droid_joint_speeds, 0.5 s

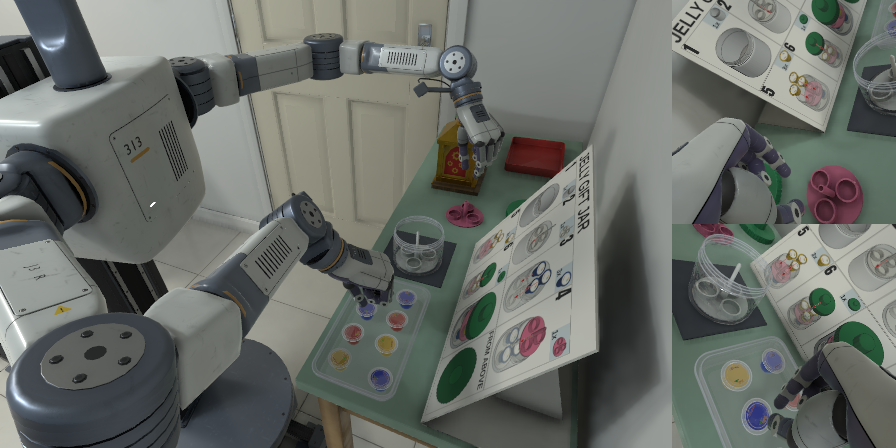R joints 93 35 -108 123 -136 64 -100, 480 -44 63, 1 1 -100, 93 38 1, 0, tips 15 37 124, 16 57 125, 7 43 74, -10 40 66, -21 39 60. L joints 85 52 -85 69 113 -62 -46, 654 312 122, 0 -1 -100, -56 83 -1, 13, tips 15 -27 124, 15 -66 125, 7 -44 74, -10 -40 66, -21 -39 60. Torso joints 613. Base. Camera 568 -510 602, -22 76 -61, 97 22 -8

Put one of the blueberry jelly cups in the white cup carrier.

[0.00, 0.00, 0.00, 0.00, 0.00, 0.00, 0.00, 0.75, 0.000, -0.040, 0.006, 0.001, 0.043, 0.006, -0.004, 0.010, 0.046, 0.000, 0.000, 0.000, 0.000, 0.000, 0.000, 0.00, 0.00, 0.00, 0.00, 0.00, 0.00, 0.00, 0.86, 0.000, 0.000, 0.000, 0.000, 0.000, 0.000, 0.000, 0.000, 0.000, 0.000, 0.000, 0.000, 0.000, 0.000, 0.000, 0.000, 0.000, 0.000, 0.000]
